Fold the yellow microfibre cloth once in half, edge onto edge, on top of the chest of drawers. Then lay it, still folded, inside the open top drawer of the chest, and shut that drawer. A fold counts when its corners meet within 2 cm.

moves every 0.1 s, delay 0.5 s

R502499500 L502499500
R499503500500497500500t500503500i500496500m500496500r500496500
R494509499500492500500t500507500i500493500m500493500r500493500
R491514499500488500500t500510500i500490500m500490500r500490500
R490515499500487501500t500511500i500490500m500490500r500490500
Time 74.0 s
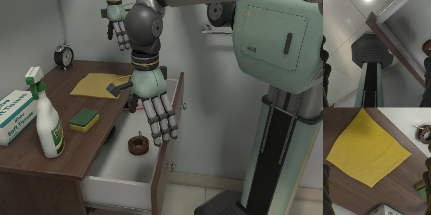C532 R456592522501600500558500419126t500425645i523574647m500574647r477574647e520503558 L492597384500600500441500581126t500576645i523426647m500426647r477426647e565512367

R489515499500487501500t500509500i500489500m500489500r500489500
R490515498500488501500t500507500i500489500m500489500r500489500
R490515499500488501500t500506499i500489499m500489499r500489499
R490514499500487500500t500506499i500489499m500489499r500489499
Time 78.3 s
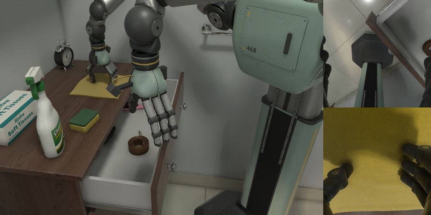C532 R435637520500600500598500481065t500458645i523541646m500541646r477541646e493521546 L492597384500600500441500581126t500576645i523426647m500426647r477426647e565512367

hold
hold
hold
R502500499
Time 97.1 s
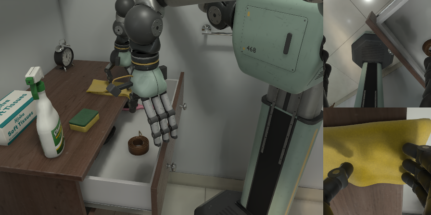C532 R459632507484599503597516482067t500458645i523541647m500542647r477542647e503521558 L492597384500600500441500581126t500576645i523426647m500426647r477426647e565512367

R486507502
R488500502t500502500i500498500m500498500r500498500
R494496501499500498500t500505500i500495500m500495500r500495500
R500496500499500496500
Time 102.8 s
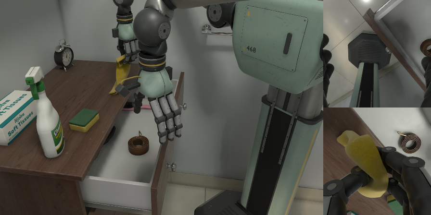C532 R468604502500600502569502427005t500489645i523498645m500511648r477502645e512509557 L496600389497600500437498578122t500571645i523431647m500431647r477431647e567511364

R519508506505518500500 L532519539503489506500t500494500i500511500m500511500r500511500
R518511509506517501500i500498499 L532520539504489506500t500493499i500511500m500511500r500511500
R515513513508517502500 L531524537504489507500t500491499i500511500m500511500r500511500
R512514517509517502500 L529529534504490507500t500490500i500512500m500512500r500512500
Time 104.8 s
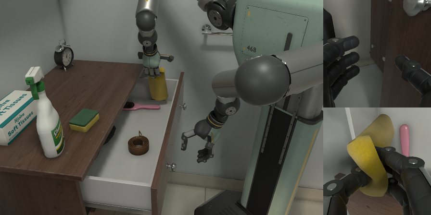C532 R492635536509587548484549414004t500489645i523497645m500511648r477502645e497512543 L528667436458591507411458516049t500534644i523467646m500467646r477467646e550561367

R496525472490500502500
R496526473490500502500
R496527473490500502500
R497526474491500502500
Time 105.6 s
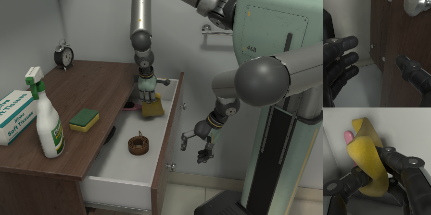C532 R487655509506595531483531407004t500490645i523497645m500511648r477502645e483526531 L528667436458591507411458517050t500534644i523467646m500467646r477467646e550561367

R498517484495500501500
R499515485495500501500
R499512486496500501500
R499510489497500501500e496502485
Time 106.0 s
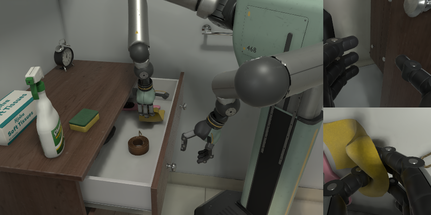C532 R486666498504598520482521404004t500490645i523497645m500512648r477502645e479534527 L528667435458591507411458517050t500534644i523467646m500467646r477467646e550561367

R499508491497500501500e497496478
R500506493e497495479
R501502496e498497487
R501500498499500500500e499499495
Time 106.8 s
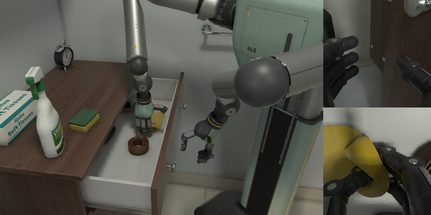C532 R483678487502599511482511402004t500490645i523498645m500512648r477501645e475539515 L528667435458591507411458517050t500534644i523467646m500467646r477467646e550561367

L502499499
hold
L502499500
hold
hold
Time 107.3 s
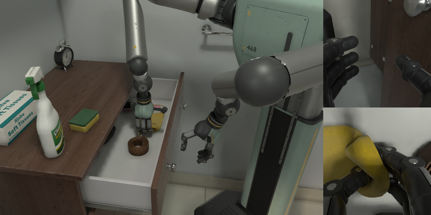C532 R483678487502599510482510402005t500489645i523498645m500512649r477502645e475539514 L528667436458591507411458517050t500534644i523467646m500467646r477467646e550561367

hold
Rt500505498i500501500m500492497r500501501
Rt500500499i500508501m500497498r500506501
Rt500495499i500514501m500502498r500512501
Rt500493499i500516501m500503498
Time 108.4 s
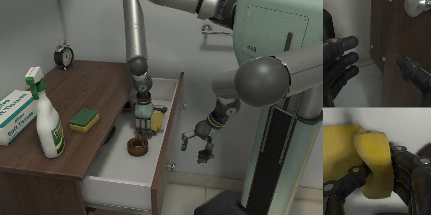C532 R483678487502599510482510402012t500485645i523512646m500514647r477512646e475539514 L528667436458591507411458517050t500534644i523467646m500467646r477467646e550561367

Rr500504500
R500498499t500495500i500505500m500505500r500505500
R500498498t500497500i500503500m500503500r500502500
R501497497t500495500i500505500m500505500r500505500
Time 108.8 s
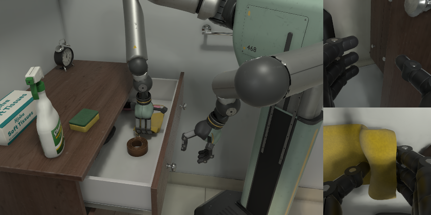C532 R483678487502599510482510402017t500482645i523516647m500516647r477517646e475539514 L528667436458591507411458517050t500534644i523467646m500467646r477467646e550561367

R501496498t500496500
R501495498r500503500
R501491497m500501500
R501484495499500501500
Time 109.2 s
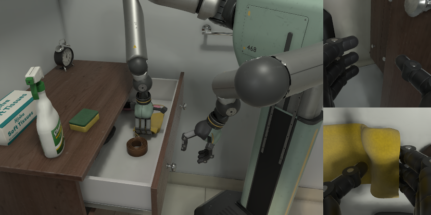C532 R483677487502599510482510402026t500478645i523521647m500521646r477522646e475538514 L528667436458591507411458517050t500534644i523467646m500467646r477467646e550561367

R501474493498500501500
R500464493498500501500
R500457494497500500500
R501453497497500500500e519468524
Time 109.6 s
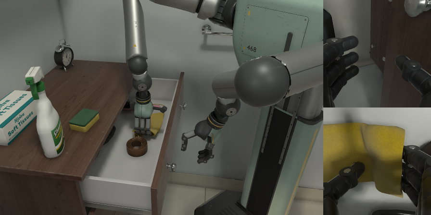C532 R483676486502599510482510402034t500474645i523525647m500525647r477525646e475538514 L528667435458591507411458517050t500534644i523467646m500467646r477467646e550561367

R501451499497500501500e523468525
R501450500497500501500e525471528
R499452501497500500500e525475526
R495455502e524478521
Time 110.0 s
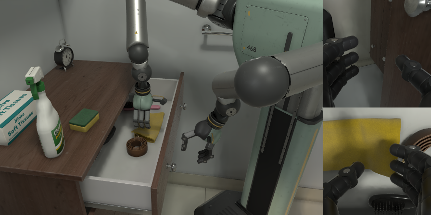C532 R483663483501600507482507402034t500473645i523525647m500525647r477525646e478530518 L528667435458591507411458517050t500534644i523467646m500467646r477467646e550561367

R492461502500500500500
R490467501 L501499499
R491475501
R494482501
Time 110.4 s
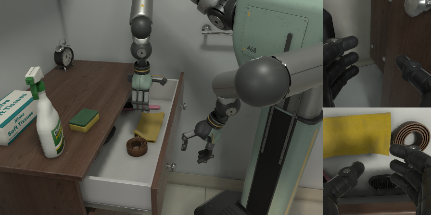C532 R482642482500600501482501402034t500473645i523525647m500525647r477526646e488516531 L528667436458591507411458517050t500534644i523467646m500467646r477467646e550561367

R497489501
R499495501
hold
hold
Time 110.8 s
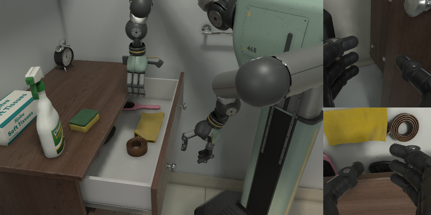C532 R478626483500600500482500402034t500473645i523525647m500525647r477526646e498508539 L528667435458591507411458517050t500534644i523467646m500467646r477467646e550561367

hold
R504508504t500497500i500503500m500503500r500503500
R507518510t500493500i500507500m500507500r500506500
R509528515t500490500i500510500m500510500r500510500
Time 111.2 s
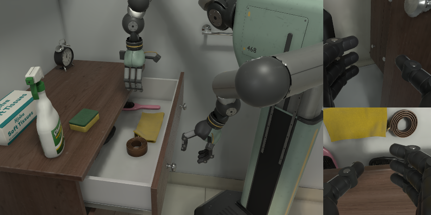C532 R476622484500600500482500402034t500473645i523525647m500525647r477526646e500506540 L528667435458591507411458517050t500534644i523467646m500467646r477467646e550561367

R511536519t500488500i500512500m500512500r500511500
R513542522t500489500i500511500m500511500r500511500
R513544522r500507500
R511545520m500504500e487530507
R509547516e485531502
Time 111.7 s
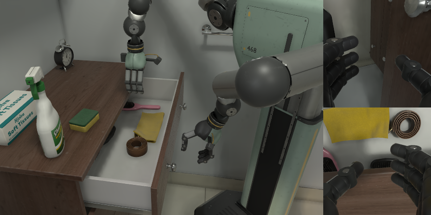C532 R477626485500600500482500402039t500471645i523527647m500527647r477528647e499508541 L528667435458591507411458517050t500534644i523467646m500467646r477467646e550561367

R507547512500499501500
R505545508
R503539504
R502531502
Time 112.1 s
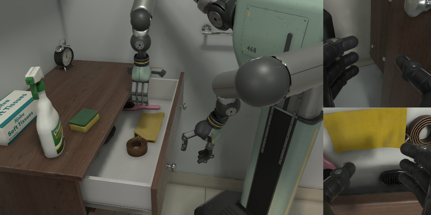C532 R482644495500600500482500402062t500460645i523540647m500540647r477539647e495519546 L528667435458591507411458517050t500534644i523467646m500467646r477467646e550561367

R502522501
R502514500
R501507500
hold
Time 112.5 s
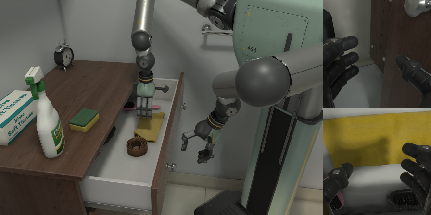C532 R485665500500600500483500401065t500458645i523541647m500541647r477540647e488534546 L528667435458591507411458517050t500534644i523467646m500467646r477467646e550561367

hold
hold
R502500500
R502502500500501500500
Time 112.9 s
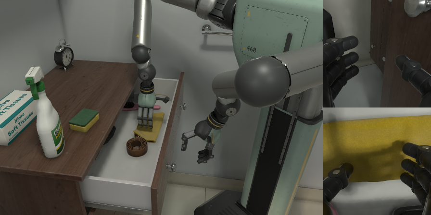C532 R485676501500600500483500401065t500458645i523541647m500541647r477540647e484541543 L528667435458591507411458517050t500534644i523467646m500467646r477467646e550561367

R501503500
R501504500
R501504500
R501504500
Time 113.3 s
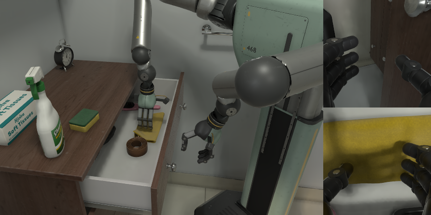C532 R485677501500600500483500401065t500458645i523541647m500541647r477540647e484542543 L528667435458591507411458517050t500534644i523467646m500467646r477467646e550561367

R501505500499500500500
R501505500
R501504500
R501498500
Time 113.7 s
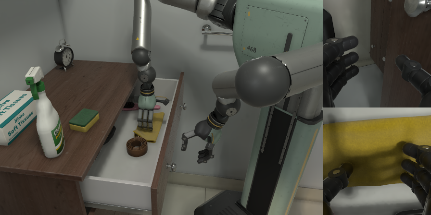C532 R485679501500600500482500402065t500458645i523541647m500541647r477540647e483543542 L528667435458591507411458517050t500534644i523467646m500467646r477467646e550561367

Rr500501500
hold
Rt500499500
hold
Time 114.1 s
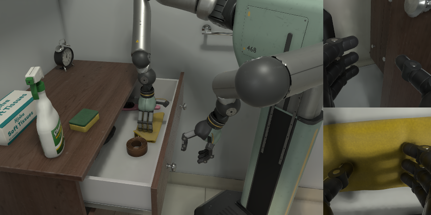C532 R485681501500600499482499402065t500458645i523541647m500541647r477540647e483545542 L528667435458591507411458517050t500534644i523467646m500467646r477467646e550561367

hold
hold
Ri500500499
R502500501
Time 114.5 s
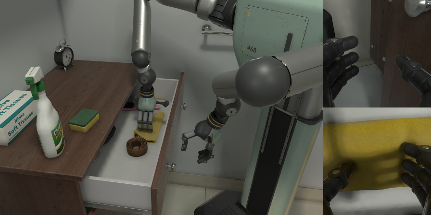C532 R485681501500600499482499402065t500458645i523541647m500541647r477541646e483545542 L528667435458591507411458517050t500534644i523467646m500467646r477467646e550561367

R503500506501500500500
R504500511
R504500512
R505500512
R504499511i500499501
R503500509
R502500505
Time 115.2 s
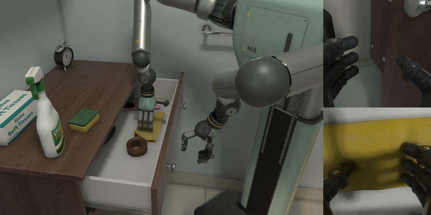C532 R485681503500600500482500402066t500458645i523541646m500541647r477541646e483545543 L528667435458591507411458517050t500534644i523467646m500467646r477467646e550561367

hold
R501500501
hold
R501496500
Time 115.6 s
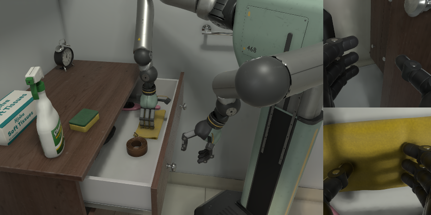C532 R487681507500600500482500402066t500458645i523541646m500541647r477541646e486545548 L528667435458591507411458517050t500534644i523467646m500467646r477467646e550561367

R501487500r500499501
R501477500
R500465498
R500456495501500500500r500500499e509464498
R498452490r500500499e508459491
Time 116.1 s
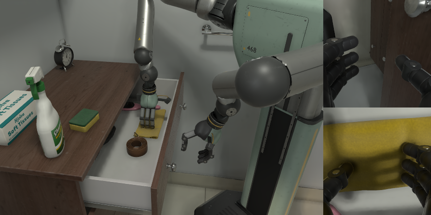C532 R487681508500600500482500402066t500458645i523541647m500541647r477541646e487545549 L528667435458591507411458517050t500534644i523467646m500467646r477467646e550561367

R496450485e509459489
R495452482e510464489
R494452480e511466488
R494454480e513469490
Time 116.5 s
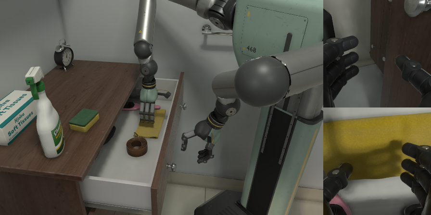C532 R487672508500600500482500402066t500457645i523541647m500541647r477541647e491539553 L528667436458591507411458517050t500534644i523467646m500467646r477467646e550561367

R496459482e512473491
R496464485
R497471488
R498479491
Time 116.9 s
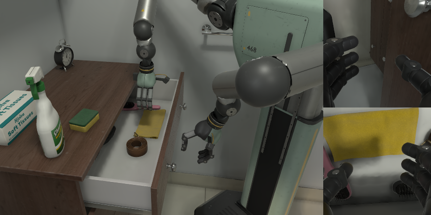C532 R485651502500600501482501402067t500457645i523541647m500541647r477540646e495521549 L528667435458591507411458517050t500534644i523467646m500467646r477467646e550561367

R499486494
R500493497
R501497499
hold
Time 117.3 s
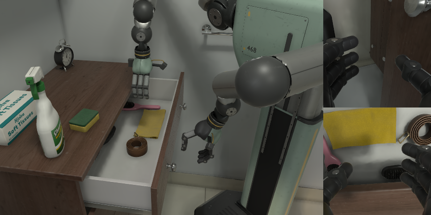C532 R482633494500600501482501402067t500457645i523541647m500541647r477540646e501509545 L528667435458591507411458517050t500534644i523467646m500467646r477467646e550561367

hold
L494499501
L487499502
L482499504
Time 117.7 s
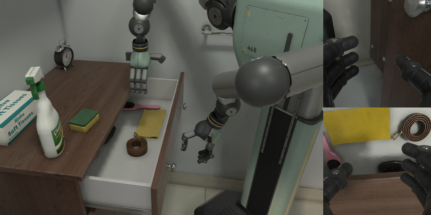C532 R481627491500600501482501402067t500457645i523541647m500541647r477540646e503505544 L528667435458591507411458517050t500534644i523467646m500467646r477467646e550561367

L479499505
L475500505
L472500505
L466498506
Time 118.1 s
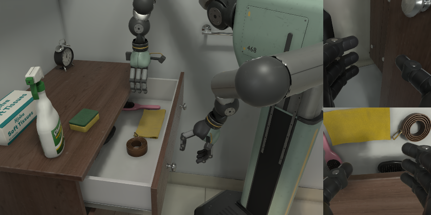C532 R481626492500600501482501402067t500457645i523541647m500541647r477540646e504505544 L526667436458590507411457517050t500534644i523467646m500467646r477467646e550561367

L459498507
L457499508t500504500
L457499508500499498500
R501500500 L458499508t500505500
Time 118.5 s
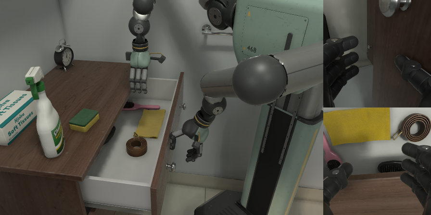C532 R481626491500600501482501402067t500457645i523541647m500541647r477540646e503505544 L517667438458591507411457517049t500533645i523467646m500467646r477467646e549561369

L459498508t500505500
R501499500 L460498509e494509519
L460498509t500505500e495513519
L462499508500500498500
